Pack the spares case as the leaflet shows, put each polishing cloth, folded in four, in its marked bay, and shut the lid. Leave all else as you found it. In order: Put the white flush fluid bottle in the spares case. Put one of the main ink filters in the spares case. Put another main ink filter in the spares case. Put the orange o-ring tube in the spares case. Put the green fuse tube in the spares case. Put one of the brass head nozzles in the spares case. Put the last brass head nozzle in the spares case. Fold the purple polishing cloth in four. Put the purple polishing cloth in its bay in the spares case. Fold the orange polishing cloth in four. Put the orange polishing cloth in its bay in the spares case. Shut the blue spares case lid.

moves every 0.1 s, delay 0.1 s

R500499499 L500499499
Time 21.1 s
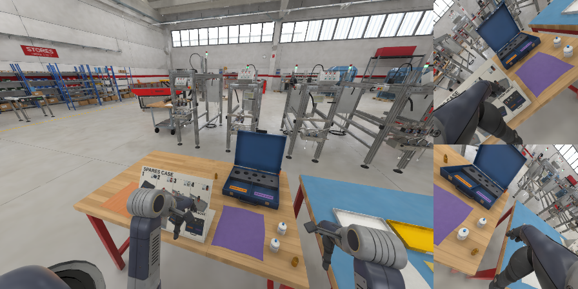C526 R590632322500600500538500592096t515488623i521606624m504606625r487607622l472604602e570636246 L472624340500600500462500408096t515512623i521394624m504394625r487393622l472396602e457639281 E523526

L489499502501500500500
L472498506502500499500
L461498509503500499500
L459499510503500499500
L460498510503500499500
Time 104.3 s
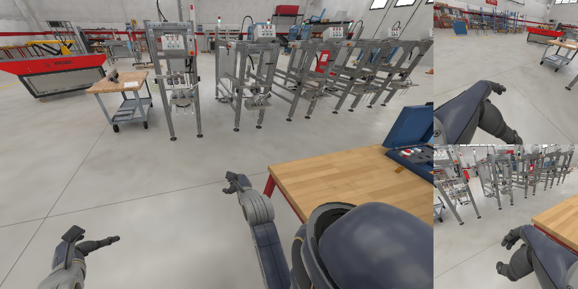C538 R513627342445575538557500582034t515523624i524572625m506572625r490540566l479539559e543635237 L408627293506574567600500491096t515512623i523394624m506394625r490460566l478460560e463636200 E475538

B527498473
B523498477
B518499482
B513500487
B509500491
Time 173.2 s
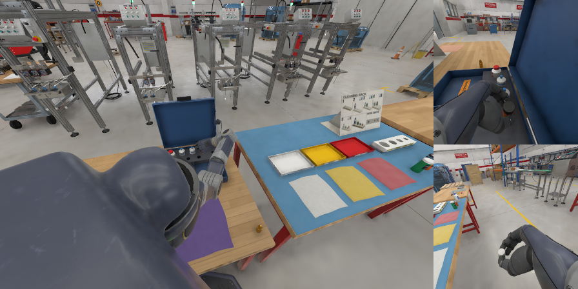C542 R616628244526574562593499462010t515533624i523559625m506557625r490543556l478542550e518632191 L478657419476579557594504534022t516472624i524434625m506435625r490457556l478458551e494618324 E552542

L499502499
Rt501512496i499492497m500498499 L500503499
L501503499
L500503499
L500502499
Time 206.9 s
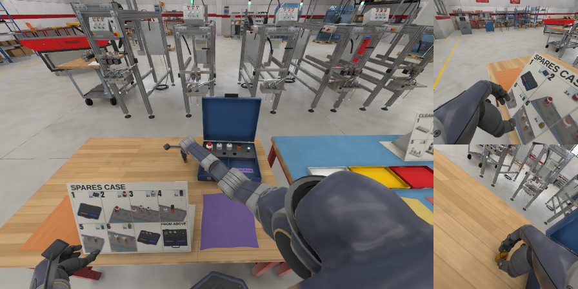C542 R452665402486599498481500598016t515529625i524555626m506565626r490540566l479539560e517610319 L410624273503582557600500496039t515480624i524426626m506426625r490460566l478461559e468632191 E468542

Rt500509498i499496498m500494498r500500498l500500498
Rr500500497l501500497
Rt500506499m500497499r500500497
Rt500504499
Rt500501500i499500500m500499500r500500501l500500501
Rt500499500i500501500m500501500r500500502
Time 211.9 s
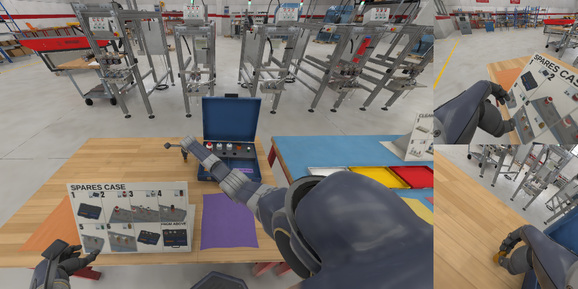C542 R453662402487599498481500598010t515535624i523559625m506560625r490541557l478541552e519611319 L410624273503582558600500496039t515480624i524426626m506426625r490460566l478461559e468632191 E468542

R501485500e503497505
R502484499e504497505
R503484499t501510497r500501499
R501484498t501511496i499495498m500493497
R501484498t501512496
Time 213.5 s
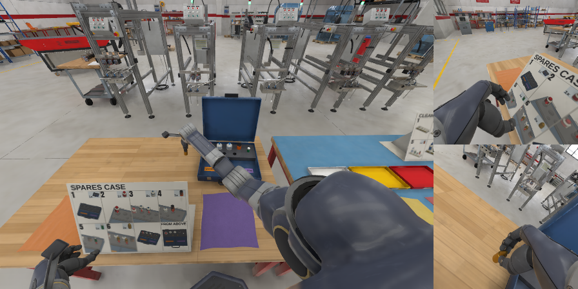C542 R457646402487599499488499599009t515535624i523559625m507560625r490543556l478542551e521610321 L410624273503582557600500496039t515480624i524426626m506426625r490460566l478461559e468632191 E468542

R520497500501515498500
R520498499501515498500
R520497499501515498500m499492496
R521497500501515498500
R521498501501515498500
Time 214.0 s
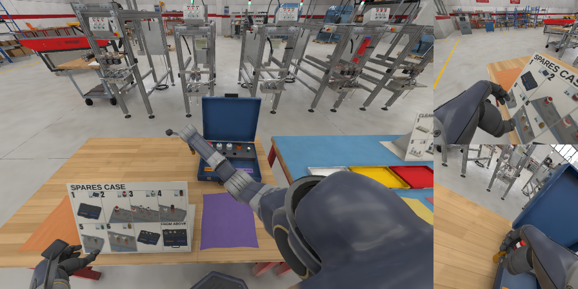C542 R468645402491600504517497599009t515535624i523559625m506560625r490543556l478542551e523613319 L410624273503582557600500496039t515480624i524426626m506426625r490460566l478461559e468632191 E468542

R521499501501515498500
R521498501501515497500
R520498500501515497500
R519498499501515498500
R519498499501515498500
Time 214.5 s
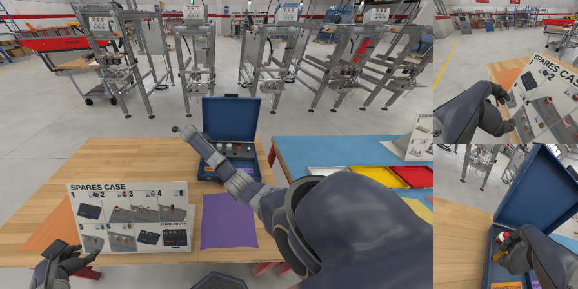C542 R479644403497600508544494590009t515535624i523559625m506560624r490543556l478542551e523613319 L410624273502582558600500496039t515480624i524426626m506426625r490460566l478461559e468632191 E468542

R520497500501515498500
R520498501501515498500
R520498502501515498500
R520499502501515497500
R520500502501514498500
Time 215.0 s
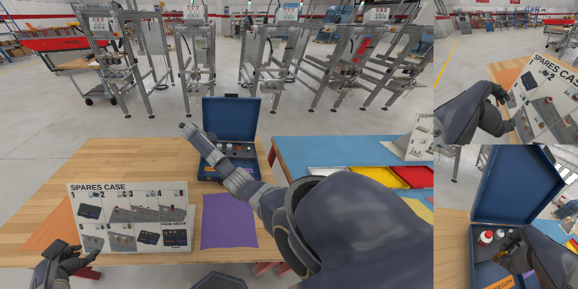C542 R490644404503599510568491573009t515535624i523559625m506560624r490543556l478542551e522611320 L410624273502582558600500496039t515480624i524426626m506426625r490460566l478461559e468632191 E468542

R520500503500509499500
R521501504
R522502505e513502502
R521503506
R520504507
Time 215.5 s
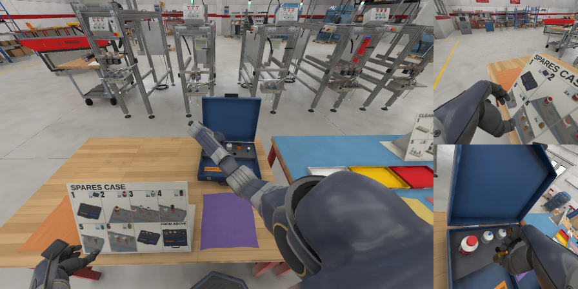C542 R502645407506599510575489565009t515535624i523559625m506560624r490543556l478542551e525610322 L410624273503582558600500496039t515480624i524426626m506426625r490460566l478461559e468632191 E468542

R519504507
R517505507t500511496m500493497
R514506506
R511507504
R508508502501500500500
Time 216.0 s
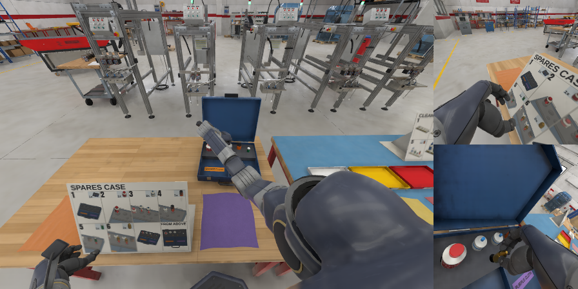C542 R511648411506599509575490565009t515535624i523559625m506560624r490543556l478542551e529611322 L410624273502582557600500496039t515480624i524426626m506426625r490460566l478461559e468632191 E468542

R505508500
R502507500
R501507500
R501506499
R501504499
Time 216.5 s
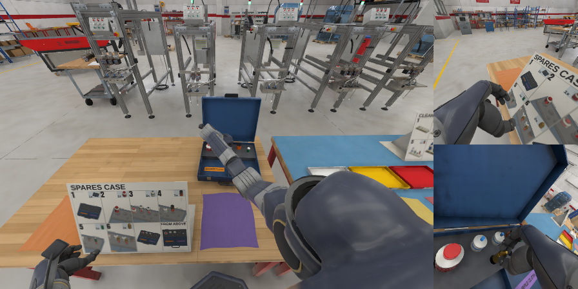C542 R513653412506599510575489565009t515535624i523559625m506560624r490543556l478542551e530612321 L410624273502582557600500496039t515480624i524426626m506426625r490460566l478461559e468632191 E468542

hold
hold
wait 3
R499499499
R499499500500500501500
hold
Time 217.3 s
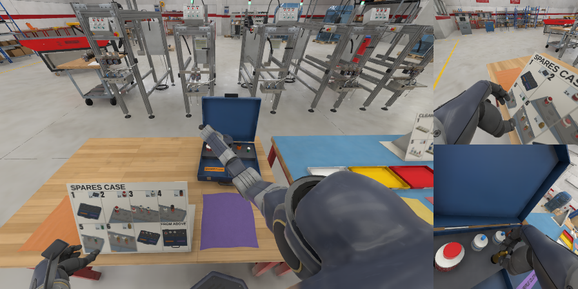C542 R513654412506599510575489565009t515535624i523559625m506560624r490543556l478542551e530612321 L409624273502582557600500496039t515480624i524426626m506426625r490460566l478461559e468632191 E468542

R500499500
R500500500
R499500499
R499501498
R500501498
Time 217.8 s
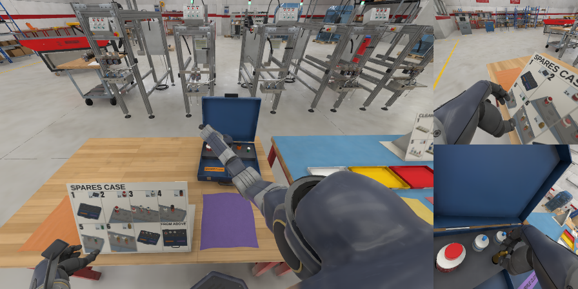C542 R512655413505599510575490565009t515535624i523559625m506560624r490543556l478542551e530612322 L409624273502582557600500496039t515480624i524426626m506426625r490460566l478461559e468632191 E468542

R500501499
R500501499
hold
R501501498
R501502499
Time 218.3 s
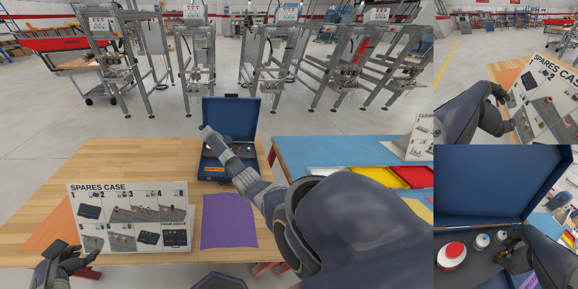C542 R512656413505599510575490565009t515535624i523559625m506560624r490543556l478542551e530612321 L410624273502582557600500496039t515480624i524426626m506426625r490460566l478461559e468632191 E468542

R500502499
R499502499
R500503499
R500503499t500511497
R501503499
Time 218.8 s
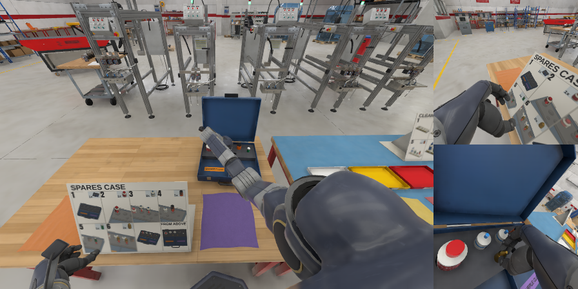C542 R512658413505599510575490565009t515535624i523559625m506560624r490543556l478542551e530612321 L410624273502582557600500496039t515480624i524426626m506426625r490460566l478461559e468632191 E468542

R501502499
R501502499
R500502499
R500501499
R500500499
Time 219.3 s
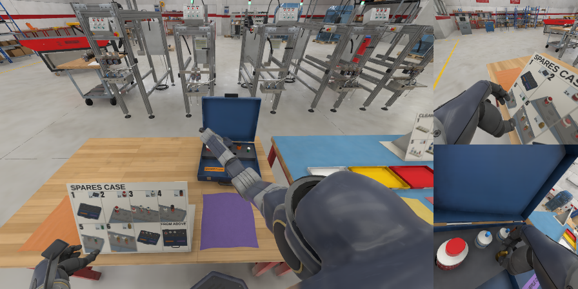C542 R513660413505599510575490565009t515535624i523559625m506560624r490543556l478542551e529612321 L409624273502582557600500496039t515480624i524426626m506426625r490460566l478461559e468632191 E468542

R500501499
R500501499
R501500499
R501500499
R500501499
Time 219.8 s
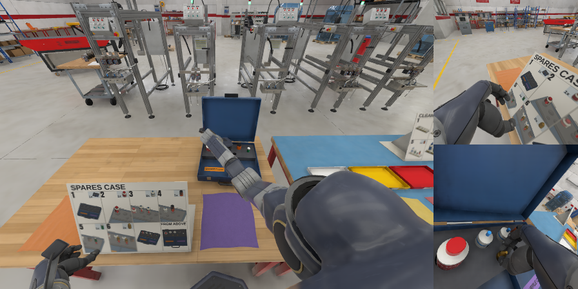C542 R513661413505599510575490565009t515535624i523559625m506560624r490543556l478542551e529612321 L410624273502582557600500496039t515480624i524426626m506426625r490460566l478461559e468632191 E468542

hold
R500500499
hold
R500500498
hold
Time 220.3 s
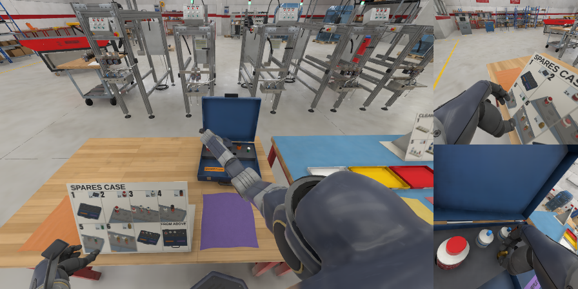C542 R513661413505599510575490565009t515535624i523559625m506560624r490543556l478542551e529612321 L409624273502582558600500496039t515480624i524426626m506426625r490460566l478461559e468632191 E468542

hold
hold
R500500499t500505498i500498499m500496498
Rt500499500i500499500m500499500
Rt500499500i500502500m500502500
R501499499t500498500i500503500m500503500
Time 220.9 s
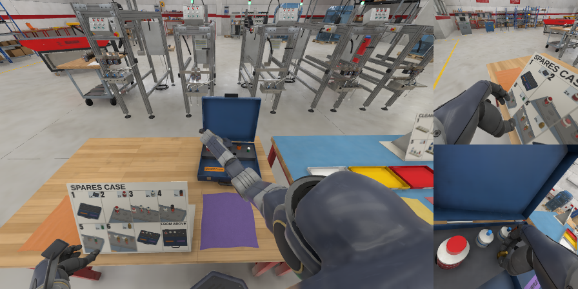C542 R512662413505599510575490565011t515534624i524559625m506560624r490543556l478542551e529612321 L409624273502582558600500496039t515480624i524426626m506426625r490460566l478461559e468632191 E468542

Rt500497500i500504500m500504500
Rt500493500i500506500m500506500r500499502l500499501
Rr500498506l501497503
R500499499m500503501r500499504l501498505
Rr500499503
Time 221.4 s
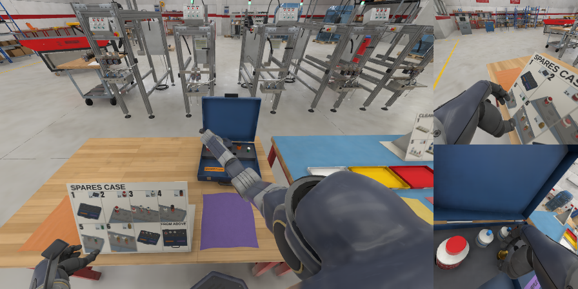C542 R513662413505599510575490565025t515527624i524566625m506567624r490541559l478539553e529612321 L409624273502582558600500496039t515480624i524426626m506426625r490460566l478461559e468632191 E468542

R500497499r500499505l500500502
R500490499l500501503
R500482498r500500504
R501479495l500500502
R502481492
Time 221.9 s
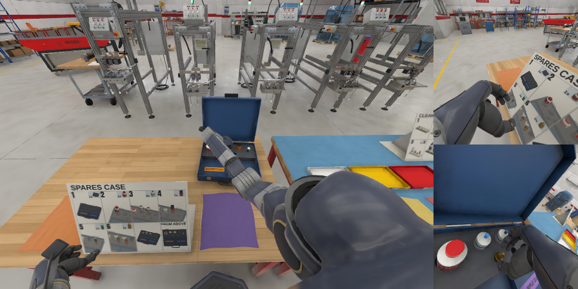C542 R513656413505599510575490565026t515526624i524567625m506567625r490540565l478540558e530612321 L410624273502582557600500496039t515480624i524426626m506426625r490460566l478461559e468632191 E468542

R502488494l500500501
R501496497i500501500l501500501
hold
hold
hold
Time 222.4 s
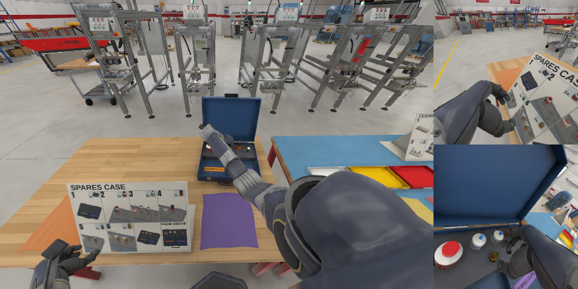C542 R513653411505599510575490565026t515526624i524568625m506567625r490540566l479540559e531613320 L409624273502582557600500496039t515480624i524426626m506426625r490460566l478461559e468632191 E468542

hold
R503488489
R506478478
R509479470e514515485
R512485465500499500500t500495500i500505500m500505500e516518481
R516490462499496500500t500494500m500506500
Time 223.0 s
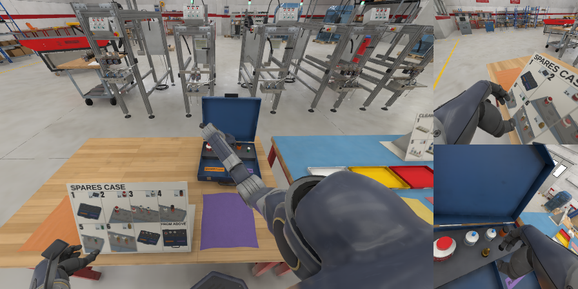C542 R515646403505599510575490565026t515526624i524568625m506567625r490540566l479540559e535618316 L410624273503582557600500496039t515480624i524426626m506426625r490460566l478461559e468632191 E468542

R519494462498492501500
R521496461498490501500
R523498460499490500500
R523499460499490500500
R521500460498490501500
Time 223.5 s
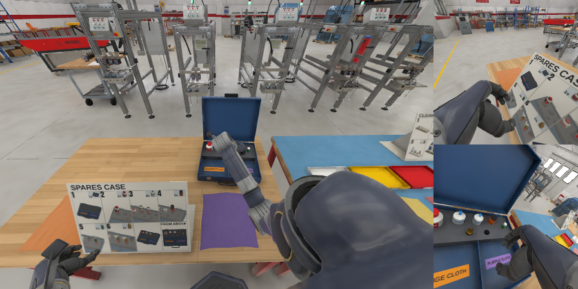C542 R526643383502600510565491575038t515521624i524573625m506573625r490540566l479540559e543630297 L409624273503582558600500496039t515480624i524426626m506426625r490460566l478461559e468632191 E468542

R522500461498490501500
R523500462499490501500
R523500462499490500500
R523500462499490500500
R522501463499490501500
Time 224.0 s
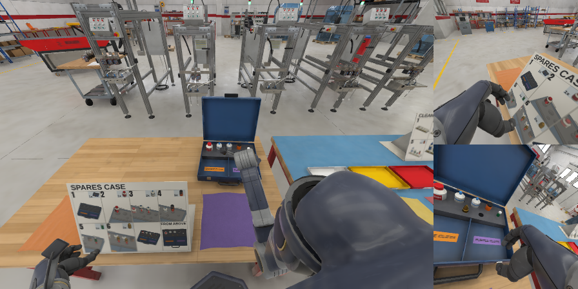C542 R538643362499600508549494587038t515521624i524573625m506573625r490540566l479540559e543637272 L409624273502582557600500496039t515480624i524426626m506426625r490460566l478461559e467632192 E468542

R522502462499490501500
R522501462499489500500
R523501461499489500500
R524500462498490501500e474491476
R525499463498490501500e475492487
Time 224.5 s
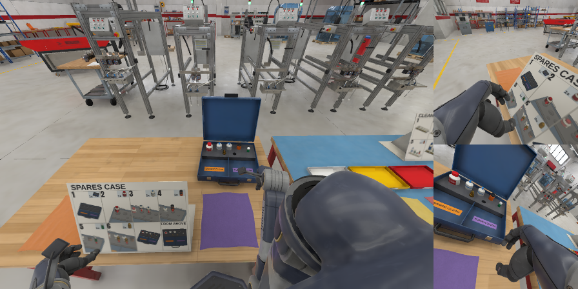C542 R550643341496600506531496595038t515520624i524573625m506573625r490540566l479540559e532634249 L409624274502582558600500496039t515480624i524426626m506426625r490460566l478461559e467633192 E468542

R524499463499490501500e478494493
R523499462499489500500
R523500461498489500500
R523501461498490501500
R522503464499490501500
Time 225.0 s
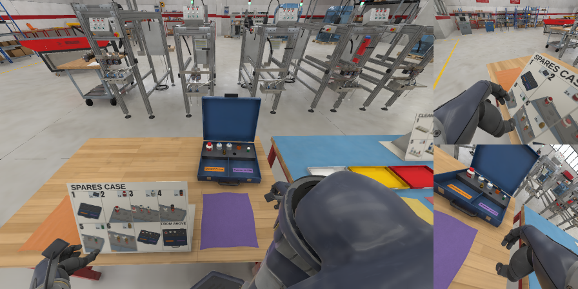C542 R563643320495600502512498599038t515520624i524573625m506573625r490540566l479540559e521631246 L409624274503582558600500496039t515480624i524426626m506426625r490460566l478461559e467633192 E468542

R519505467499490501500
R514509472499493501500
R510512477
R507514481
R505515484
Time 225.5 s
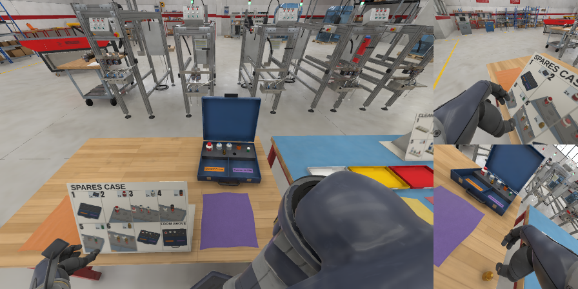C542 R572647303493600501499499600038t515520624i524573625m506573625r490540566l479540559e519632251 L409624274502582558600500496039t515480624i524426626m506426625r490460566l478461559e467632192 E468542

R505516486
R504517488e491497499
R502517491e492497499
R501516495
R500514498
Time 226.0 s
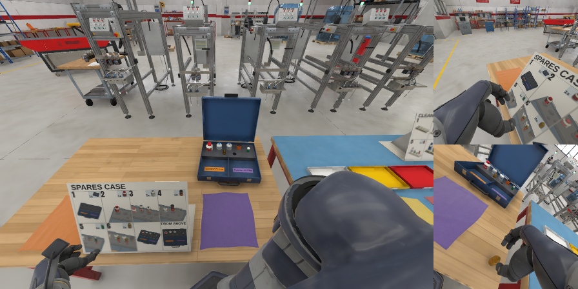C542 R575656296493600501499499600038t515520624i524573625m506573625r490540566l479540559e514631250 L409624274502582558600500496039t515480624i524426626m506426625r490460566l478461559e467633192 E468542

R500512499
R500510499
R500509499
R501507499
R501504499
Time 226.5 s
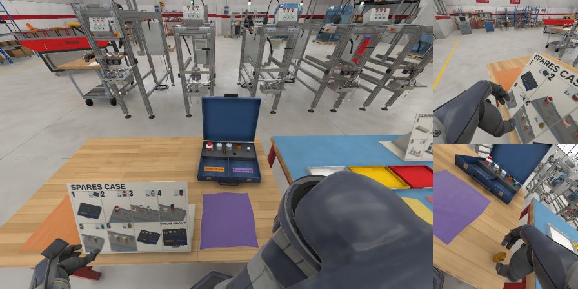C542 R575662296493600500499500600038t515520624i524573625m506573625r490540566l479540559e512629248 L409624274502582558600500496039t515480624i524426626m506426625r490460566l478461559e467633192 E468542

hold
R500501500
hold
hold
Rt500504500i500497500m500496500
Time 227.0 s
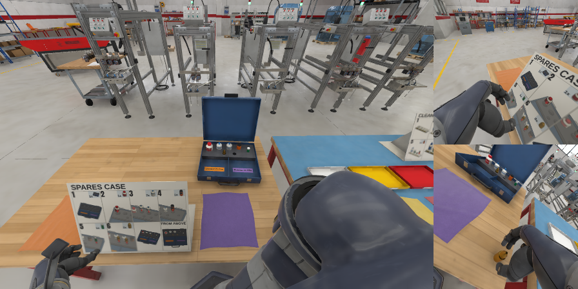C542 R575664296493600500499500600038t515520624i524573625m506573625r490540566l479540559e512629248 L409624274502582558600500496039t515480624i524426626m506426625r490460566l478461559e467633192 E468542

R501500499i500499500m500498500
Rt501508499i500497500m500496499r500500498l500500499
Rt500504500i500496500m500495500r500500501l500499500
R500500500t500503500r500500501
Rt500502500i500496500m500496500r500500501
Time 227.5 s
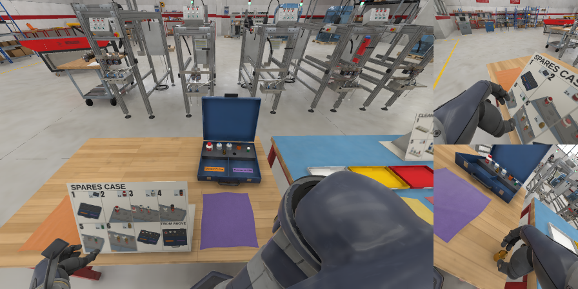C542 R575664295493600500499500600026t515527624i524568625m506568625r490540566l479539559e512629248 L409624274502582558600500496039t515480624i524426626m506426625r490460566l478461559e467633192 E468542

Ri500499500m500499500
Rt500507499i500497500m500497499r500500498l500501499
Rt500499500i500501500m500499500r500500499l500501500
Rt500504499i500497499m500497499r500500499l500500499
Rt500499500i500499500m500500501r500500501l500500501
Rt500505499i500497499m500498499r500500499l500500499
Rt499501501i500498501m500496501r500500501l500500501
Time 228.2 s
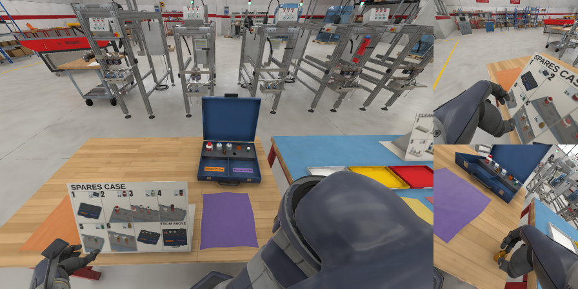C542 R575664296493600500499500600017t516532623i524564625m506563625r490540565l478539559e512629248 L409624274502582558600500496039t515480624i524426626m506426625r490460566l478461559e467633192 E468542

Ri500498501
Rt500501501i500498501m500501501
Rt500498500i500495500
Ri500494500
Ri500494500
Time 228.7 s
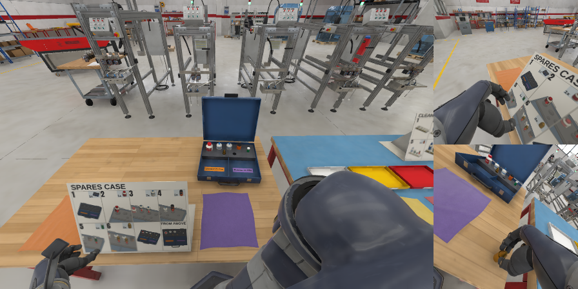C542 R575664296493600500499500600014t515532624i524559626m506563626r490540566l478539560e512629248 L409624274502582558600500496039t515480624i524426626m506426625r490460566l478461559e467633192 E468542

Ri500494499
Ri500494499
Rt501504499i499498499m500497499r500500499
Rt501506499i499499499m500496498r500500497l501500497
Rt501506499m500496499
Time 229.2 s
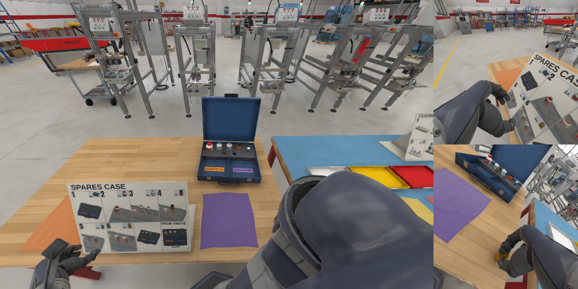C542 R575664296493600500499500600010t515532624i523552625m506562625r490540566l478539559e512629248 L409624274502582558600500496039t515480624i524426626m506426625r490460566l478461559e467633192 E468542

Rr500500497
Ri500499500m500497499r500500497l500500498
Rt500504499i500498500m500496499r500500497l500500498
Rt500506498i500498499m500496498r500500497l501501498
Rr500500497l501501498
